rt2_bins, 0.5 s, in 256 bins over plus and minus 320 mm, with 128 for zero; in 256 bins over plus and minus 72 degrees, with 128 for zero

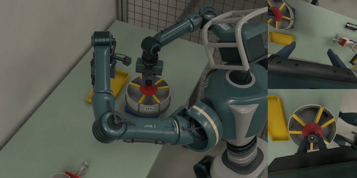R 421 26 155, 1 -1 -100, -84 -54 0, 30. L 401 300 346, 0 0 -100, -33 94 0, 110. Base. Camera -397 1015 1390, 48 -52 -71, -73 -68 1

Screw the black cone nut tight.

0 128 128 128 129 127 23 255 128 128 128 128 128 128 0 128 128 128
